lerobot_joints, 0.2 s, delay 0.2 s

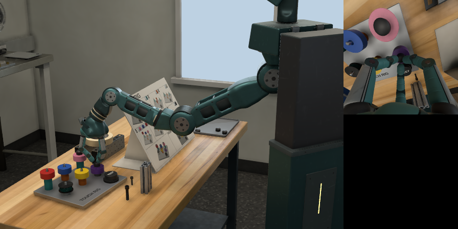R joints -53 54 61 13 -77 161, 428 508 83, 0 0 -100, -28 -96 0, 13, tips 0 -15 151, 12 7 150, -12 7 150. Torso joints 576. Base. Camera -1172 963 780, 86 -41 -31, -43 -90 -1
{"j1.pos": -53.4, "j2.pos": 53.8, "j3.pos": 60.7, "j4.pos": 13.0, "j5.pos": -76.8, "j6.pos": 160.9, "grip.pos": 9, "thumb_x.pos": 0.0, "thumb_y.pos": -15.4, "thumb_z.pos": 150.6, "index_x.pos": 12.2, "index_y.pos": 7.0, "index_z.pos": 149.7, "middle_x.pos": -12.4, "middle_y.pos": 7.2, "middle_z.pos": 149.8, "t1.pos": 575.8, "forward.pos": 0.0, "left.pos": 0.0, "turn_left.pos": 0.0}

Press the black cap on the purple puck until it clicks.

{"j1.pos": -53.5, "j2.pos": 54.0, "j3.pos": 61.0, "j4.pos": 13.0, "j5.pos": -77.3, "j6.pos": 161.1, "grip.pos": 6, "thumb_x.pos": 0.0, "thumb_y.pos": -12.1, "thumb_z.pos": 152.6, "index_x.pos": 10.2, "index_y.pos": 5.9, "index_z.pos": 152.5, "middle_x.pos": -10.5, "middle_y.pos": 6.1, "middle_z.pos": 152.5, "t1.pos": 575.8, "forward.pos": 0.3, "left.pos": 0.0, "turn_left.pos": 0.0}
